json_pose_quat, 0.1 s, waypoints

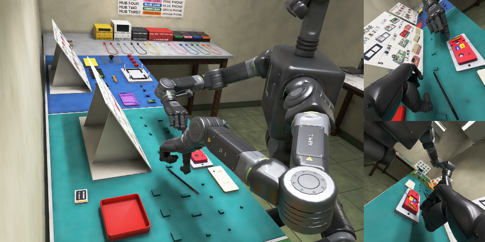R 359 8 52, -27 47 -84, -42 73 54, 0, tips 21 44 80, 18 48 125, 6 44 75, -10 40 66, -23 38 60. L 355 231 63, 0 -1 -100, -76 65 0, 25, tips 17 -19 107, 16 -74 107, 7 -43 74, -10 -40 66, -21 -39 59. Base. Camera 306 993 634, 6 -88 -47, -99 -13 12
{"right": {"position": [0.359, 0.008, 0.052], "rotation": [0.073, 0.246, -0.927, -0.273], "gripper": 0.000, "thumb": [0.021, 0.044, 0.080], "index": [0.018, 0.048, 0.125], "middle": [0.006, 0.044, 0.075], "ring": [-0.010, 0.040, 0.066], "little": [-0.023, 0.038, 0.060]}, "left": {"position": [0.355, 0.231, 0.063], "rotation": [0.000, 0.421, -0.907, 0.003], "gripper": 0.025, "thumb": [0.017, -0.019, 0.107], "index": [0.016, -0.074, 0.107], "middle": [0.007, -0.043, 0.074], "ring": [-0.010, -0.040, 0.066], "little": [-0.021, -0.039, 0.059]}, "base": [0.000, 0.000, 0.000]}

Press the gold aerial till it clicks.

{"right": {"position": [0.345, 0.010, 0.043], "rotation": [0.079, 0.244, -0.915, -0.311], "thumb": [0.021, 0.045, 0.080], "index": [0.017, 0.047, 0.125], "middle": [0.006, 0.043, 0.075], "ring": [-0.010, 0.040, 0.067]}, "left": {"rotation": [-0.001, 0.419, -0.908, 0.002], "gripper": 0.024, "thumb": [0.016, -0.019, 0.107], "little": [-0.021, -0.039, 0.060]}, "base": [0.000, 0.000, 0.001]}
